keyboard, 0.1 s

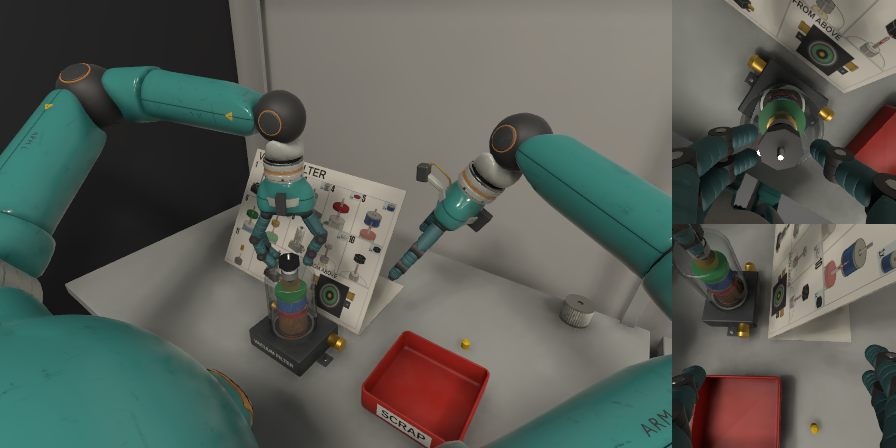R 134 343 518, -42 87 28, 54 -1 84, 126, tips 0 -75 145, 12 74 146, -12 74 146. L -77 360 519, 0 100 0, 100 0 -8, 43, tips 0 30 145, 12 -29 146, -12 -29 146. Base. Camera 563, 0 50 87, 100 0 0

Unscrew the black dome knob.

R> x1 L> s1 e12
